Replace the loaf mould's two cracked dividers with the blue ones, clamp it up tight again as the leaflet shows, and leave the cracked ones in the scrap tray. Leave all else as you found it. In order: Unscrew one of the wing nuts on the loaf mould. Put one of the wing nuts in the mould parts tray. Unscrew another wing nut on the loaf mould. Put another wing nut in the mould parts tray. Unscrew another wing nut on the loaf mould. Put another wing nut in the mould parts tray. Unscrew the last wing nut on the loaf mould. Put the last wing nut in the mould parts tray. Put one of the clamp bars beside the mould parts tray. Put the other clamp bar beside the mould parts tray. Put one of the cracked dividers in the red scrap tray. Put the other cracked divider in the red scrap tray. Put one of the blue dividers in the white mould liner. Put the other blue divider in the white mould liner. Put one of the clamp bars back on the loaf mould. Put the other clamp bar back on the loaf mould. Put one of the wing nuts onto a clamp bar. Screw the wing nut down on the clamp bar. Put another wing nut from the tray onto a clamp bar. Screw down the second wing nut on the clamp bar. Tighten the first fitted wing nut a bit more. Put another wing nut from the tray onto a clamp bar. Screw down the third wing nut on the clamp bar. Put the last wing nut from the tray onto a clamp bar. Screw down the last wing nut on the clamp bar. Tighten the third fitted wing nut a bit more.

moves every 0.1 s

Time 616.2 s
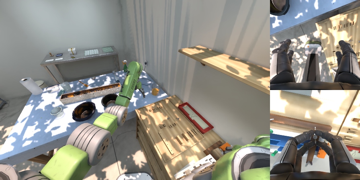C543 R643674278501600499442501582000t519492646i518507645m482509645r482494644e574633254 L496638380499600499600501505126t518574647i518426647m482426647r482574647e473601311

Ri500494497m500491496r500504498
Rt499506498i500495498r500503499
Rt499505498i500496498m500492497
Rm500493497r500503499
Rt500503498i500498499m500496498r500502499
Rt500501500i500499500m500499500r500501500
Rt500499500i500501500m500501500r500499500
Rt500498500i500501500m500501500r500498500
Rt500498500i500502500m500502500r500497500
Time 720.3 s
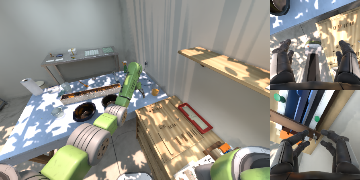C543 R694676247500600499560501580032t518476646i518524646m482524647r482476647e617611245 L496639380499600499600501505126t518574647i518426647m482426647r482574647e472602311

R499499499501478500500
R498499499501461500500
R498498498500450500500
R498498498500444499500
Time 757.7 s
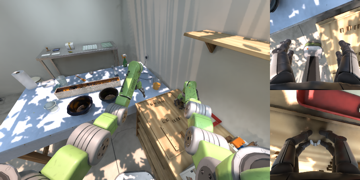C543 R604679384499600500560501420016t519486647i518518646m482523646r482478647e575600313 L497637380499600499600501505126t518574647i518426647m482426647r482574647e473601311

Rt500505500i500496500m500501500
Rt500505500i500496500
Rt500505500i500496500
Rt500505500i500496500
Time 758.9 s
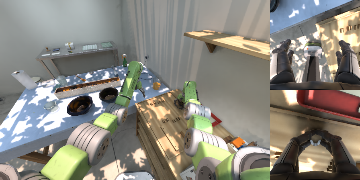C543 R604679384501600502560501420000t519496647i518508647m482523646r482479646e574601312 L497637380499600499600501505126t518574647i518426647m482426647r482574647e473601311

hold
hold
hold
hold
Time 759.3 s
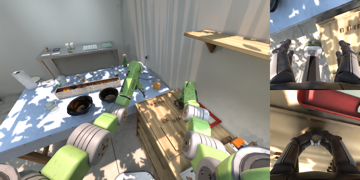C543 R604679384502600502560501420000t519496647i518509647m482523646r482479646e573603311 L497637380499600499600501505126t518574647i518426647m482426647r482574647e473601311

hold
hold
hold
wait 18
R498497498503500497500
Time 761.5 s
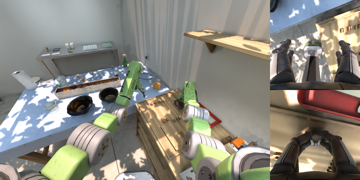C543 R604679384502600502560501420000t519496647i518509647m482523646r482479646e573603311 L497637380499600499600501505126t518574647i518426647m482426647r482574647e473601311

R497495496505501493500
R493492492507502489500
R490488489509503486500r500503500
R486485482511503485500t500503498
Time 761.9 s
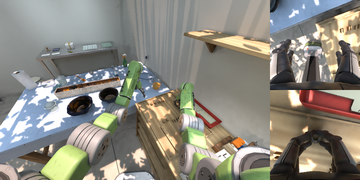C543 R602676382516598512558500419000t519496647i518509647m482520645r482483645e566614300 L497637380499600499600501505126t518574647i518426647m482426647r482574647e473601311

R482482476511503484500i500494498m500499500
R477482471510503484500t500499500i500495500m500498501r500501501
R473484467509503484500r500502501
R470491463509503484500m500497501
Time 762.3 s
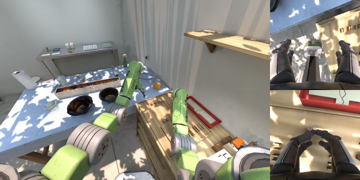C543 R595669371538589526555501417000t519494647i518507647m482518646r482484646e554628281 L497637380499600499600501505126t518574647i518426647m482426647r482574647e473601311

R468497460509504484500m500496500r500504500
R466500457509504484500t500502499i500497499m500496500r500504500
R465500456509503483500m500495500r500504500
R465499456509503483500m500496500r500504500
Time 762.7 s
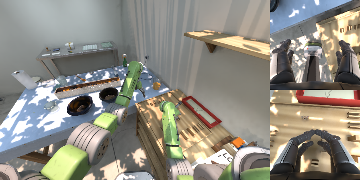C543 R582667355558574535551500414000t519494647i518507648m482514646r482488646e545636257 L497637380499600499600501505126t518574647i518426647m482426647r482574647e473600311

R465500456509504483500m500495500r500504500
R465500457509504483500m500495500r500504500
R467501459508503483500m500495500r500504500
R469501462508503483500m500495500r500504500
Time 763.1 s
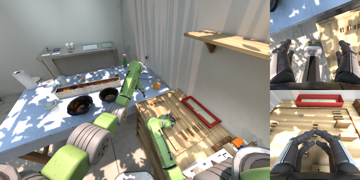C543 R568667338575553540548500412000t519494647i518507648m482509647r482492646e547638240 L497637380499600499600501505126t518574647i518426647m482426647r482574647e473600312

R472501466508504483500m500498500r500501500
R475503470509504483500t500505498i500492497m500495498r500504498
R478506475508504483500r500505498
R483509481508504483500
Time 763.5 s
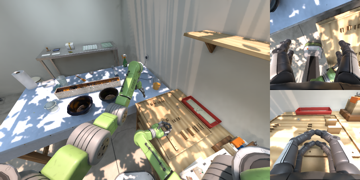C543 R558667325586529542544499410000t519494647i518506647m482507646r482494646e550639238 L497637380499600499600501505126t518574647i518426647m482426647r482574647e473601312

R488510487507504483500t500505498r500504498
R493508493506503486500
R496504497504502490500
R499501498502501494500
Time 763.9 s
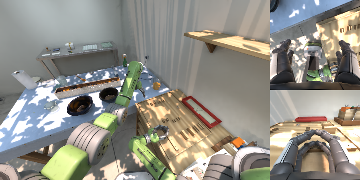C543 R555670322592507540540499408000t519494647i518506647m482507646r482494646e547641243 L497637380499600499600501505126t518574647i518426647m482426647r482574647e473601311

hold
hold
hold
hold
hold
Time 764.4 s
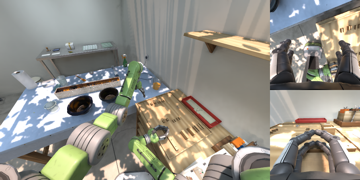C543 R555670322592505539540499408000t519494647i518506647m482507646r482494646e546641243 L497637380499600499600501505126t518574647i518426647m482426647r482574647e473601311

R499500501
hold
R500500500
hold
hold
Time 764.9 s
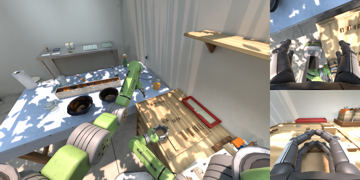C543 R555670322592505539540499408000t519494647i518506647m482507646r482494646e546642243 L497637380499600499600501505126t518574647i518426647m482426647r482574647e473601311

R499493498499499504500
R500487499496499508500
R501483500493498512500
R503483502492498514500
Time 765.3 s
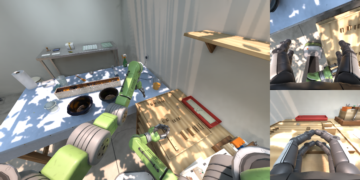C543 R556667323590517540541498409000t519494647i518506647m482507646r482494646e548640240 L497637380499600499600501505126t518574647i518426647m482426647r482574647e473601311

R507485508491498516500
R512488515491498516500
R517490521491498516500
R520491526491497516500
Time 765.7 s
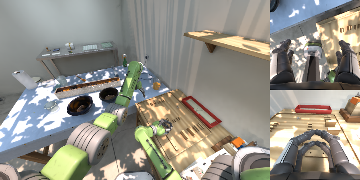C543 R560662329582542539544496411000t519494647i518506647m482507646r482494646e549637239 L497637380499600499600501505126t518574647i518426647m482426647r482574647e473601312

R522492529491497517500
R524493531491497517500
R525495531491497516500
R524496530491497516500
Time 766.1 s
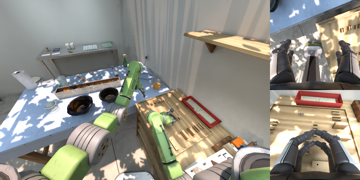C543 R570661341568565534549495413000t519494647i518506647m482507646r482494646e545636246 L497637380499600500600501505126t518574647i518426647m482426647r482574647e473601311

R523497529491497517500
R523497528491497517500
R523498528491497517500
R524499528491498517500
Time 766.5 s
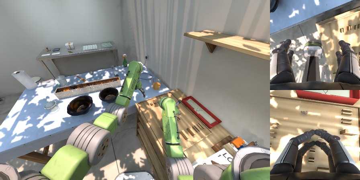C543 R579661353548584526553495416000t519494647i518506647m482507646r482494646e546631263 L497637380499600500600501505126t518574647i518426647m482426647r482574647e473601311

R524500529491498516500
R525501530491497516500
R525502531491497517500
R526503531491497517500
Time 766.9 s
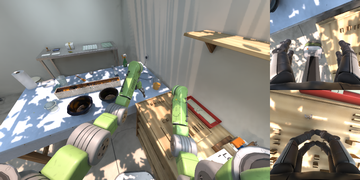C543 R589662366526596514557497418000t519494647i518506647m482507646r482494646e555622284 L497637380499600500600501505126t518574647i518426647m482426647r482574647e473601311

R526504531492498516500
R525505530492498516500
R520504525494498513500
R515502519496498510500
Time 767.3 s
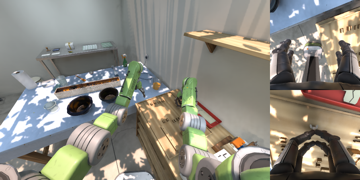C543 R598665378503600502560500420000t519494647i518506647m482507646r482494646e568607304 L497637380499600500600501505126t518574647i518426647m482426647r482574647e473601311

R507501509498499505500
R502499502
hold
hold
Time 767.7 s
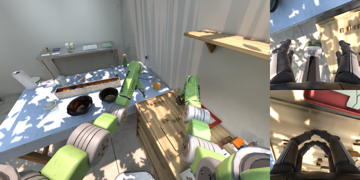C543 R601665381499600500561501420000t519494647i518506647m482507646r482494646e572602308 L497637380499600500600501505126t518574647i518426647m482426647r482574647e473601311

hold
hold
Rt500503499i500495498m500499499r500501500
Rt500487505i500512504m500514505r500486505
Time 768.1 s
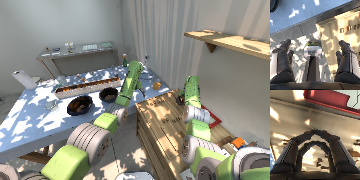C543 R600665381499600500561501420000t519494647i518506647m482507646r482494646e572602308 L497637380499600499600501505126t518574647i518426647m482426647r482574647e473601311

Rt500465507i500537506m500538507r500460507
Rt500446502i500551503m500549504r500449504
Rt500450497i500550498m500550497r500454499
Ri500536494m500536493r500464493
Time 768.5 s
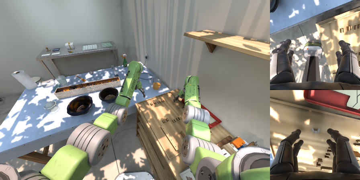C543 R600665381499600500561501420091t519444652i518551653m482552652r482447653e572602308 L497637380499600499600501505126t518574647i518426647m482426647r482574647e473601311

R499499498t500482495i500523494m500522494
hold
hold
R499501498t500508499i500497499m500496500r500503500
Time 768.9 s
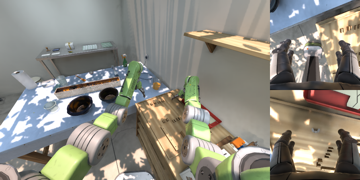C543 R600666381499600500561501420126t519427647i518573647m482573647r482427647e572602308 L497637380499600499600501505126t518574647i518426647m482426647r482574647e473601311

R499505498t500512500i500490500m500490500r500510500
R499507499t500512499i500489500m500488500r500512500
R498508499t500509499i500489499m500489499r500510499
R498507499i500490499m500489499r500510499
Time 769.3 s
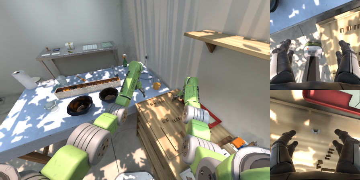C543 R600669381499600500561501420105t519440647i518561647m482561647r482439647e572603309 L497637380499600499600501505126t518574647i518426647m482426647r482574647e473601311

R499506498t500504500i500489500m500489500r500511500
Rt500504500i500488500m500488500r500512500
R499500498t500506500i500487498m500487497r500513498
Rt500507500i500488494m500488493r500512494
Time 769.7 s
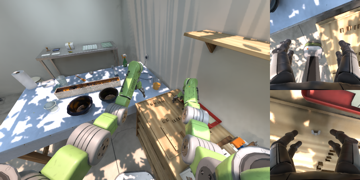C543 R600671381499600500561501420085t519446647i518547646m482547646r482453646e572604308 L497637380499600499600501505126t518574647i518426647m482426647r482574647e473601311

Rt500508500i500487488m500487487r500513488
Rt500509498i500488486m500489487r500512486
Rt500509494i500496493m500496493r500504493
Rt500509491i500497495m500497496r500503495
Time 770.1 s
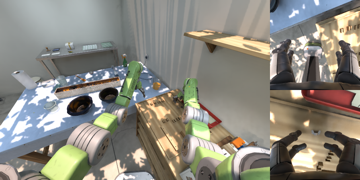C543 R600671381499600500561501420059t519457644i518532633m482532632r482468633e572604309 L497637380499600499600501505126t518574647i518426647m482426647r482574647e473601311

Rt500509488r500502498
Rt500510493i500498499r500502499
Rt500505502i500495498m500494498r500505498
R499498498t500499501i500499500m500499500r500500499
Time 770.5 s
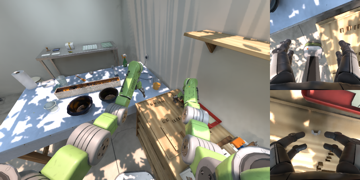C543 R600671381499600500561501420046t519468635i518530631m482530631r482470631e572604309 L497637380499600499600501505126t518574647i518426647m482426647r482574647e473601311

R498498497t500501495
Rt500500496i500500499m500501500r500501500
Rt500502498i500496498m500496498r500505499
Rt500500499i500501500m500501500r500500501
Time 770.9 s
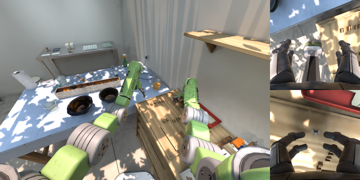C543 R600670381499600500561501420044t519468633i518528630m482529630r482472630e572604308 L497637380499600499600501505126t518574647i518426647m482426647r482574647e473601311

Rt500501498
R501499499t500501498r500497501
R503501500501501499500r500498500
R506505502501502499500
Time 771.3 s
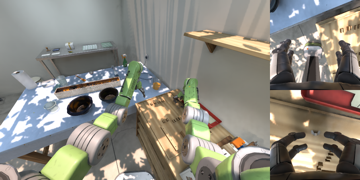C543 R601671381499600501560501420045t519470631i518530631m482530631r482470631e572604308 L497637380499600499600501505126t518574647i518426647m482426647r482574647e473601311

R508508503501503498500
R508509503502504497500
R506511501502504497500
R503512500502503498500
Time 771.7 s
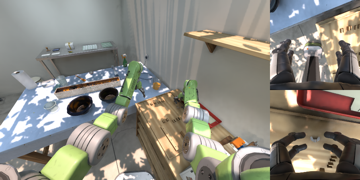C543 R605676383502600502556500417045t519470631i518530631m482530631r482470631e573605310 L497637380499600499600501505126t518574647i518426647m482426647r482574647e473601311

R501512500
R500511499501501499500
R499509498
R499505498
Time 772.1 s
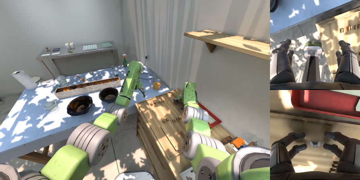C543 R605681383504600503554501416045t519470631i518530631m482530631r482470631e573606310 L497637380499600499600501505126t518574647i518426647m482426647r482574647e473601311

R499501498
hold
hold
hold
R498500498
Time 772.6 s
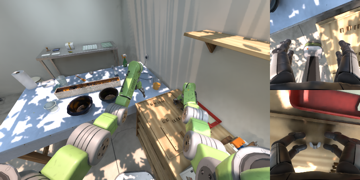C543 R605681383504600503555501416045t519470631i518530631m482530631r482470631e573606310 L497637380499600499600501505126t518574647i518426647m482426647r482574647e473601311

R499501498
R499502498
R499502498
R498502498
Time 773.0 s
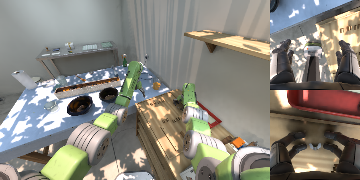C543 R605683383504600503555501416045t519470631i518530631m482530631r482470631e573606310 L497637380499600499600501505126t518574647i518426647m482426647r482574647e473601311

R499500498
R499500497
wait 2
R499501498
Rm500501500
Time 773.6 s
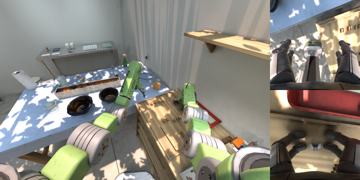C543 R606683384504600503554501416045t519470631i518530631m482530630r482470630e574606311 L497637380499600499600501505126t518574647i518426647m482426647r482574647e473601311

hold
Rm500501501
Rr500499501
hold
R499500497t500506500i500495500m500496501r500504501
hold
Ri500495500m500495500r500505500
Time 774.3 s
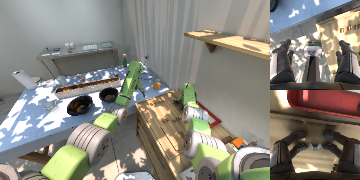C543 R606683384504600503555501416036t519475631i518526631m482528630r482473631e574606311 L497637380499600499600501505126t518574647i518426647m482426647r482574647e473601311

R498500498t500503500i500495500m500495500r500505500
Ri500495500m500495500r500505500
Rt500502500i500495500m500495500r500505500
Rt500502500i500495500m500495501r500505501
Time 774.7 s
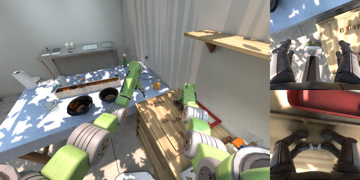C543 R605683384504600503554501416028t519477631i518521631m482523630r482477630e573606311 L497637380499600499600501505126t518574647i518426647m482426647r482574647e473601311

Rt500503500i500495500m500500501r500500501
Rt500503500i500495500m500501500r500499500
Rt500504500i500495500
Rt500504500i500495500
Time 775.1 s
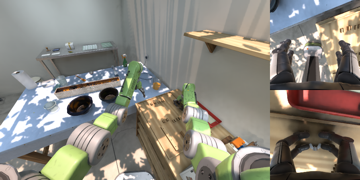C543 R605683384504600503555501416018t519481631i518515631m482523630r482477630e573606311 L497637380499600499600501505126t518574647i518426647m482426647r482574647e473601311

Ri500495500
Rt500503500i500495500
Rt500503500i500495500
Rt500503500i500495500
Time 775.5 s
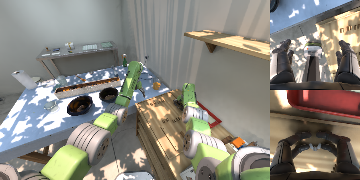C543 R605683384504600503555501416009t519485631i518510631m482523630r482477630e573606311 L497637380499600499600501505126t518574647i518426647m482426647r482574647e473601311

Rt500503500i500495500
Rt500503500i500495500
hold
Rt500503500
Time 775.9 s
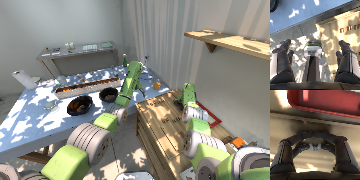C543 R605683384504600503555501416000t519488631i518504631m482523630r482477630e573606311 L497637380499600499600501505126t518574647i518426647m482426647r482574647e473601311

hold
Rt500503500
Rt500503500
Rt500504500
Rt500504499
Rt500504499
Rt500502499
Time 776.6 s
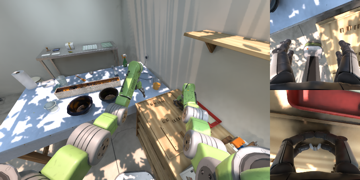C543 R605683383504600503555501416000t519492631i518505631m482523630r482477630e573606311 L497637380499600499600501505126t518574647i518426647m482426647r482574647e473601311

Rt500501497i500495497m500497499r500503499
Rt500502497i500493496m500495499r500505499
Rm500495498r500505498
hold
Rm500496499
hold
hold
Rr500504499
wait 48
R499497498
R499494498
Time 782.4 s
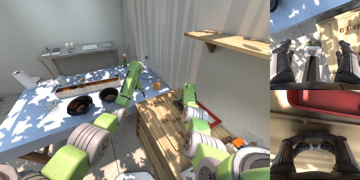C543 R605683383504600503555501416000t519492631i518504630m482522630r482478630e573606310 L497637380499600499600501505126t518574647i518426647m482426647r482574647e473601311

R499492498
R499492498
R499494497
hold
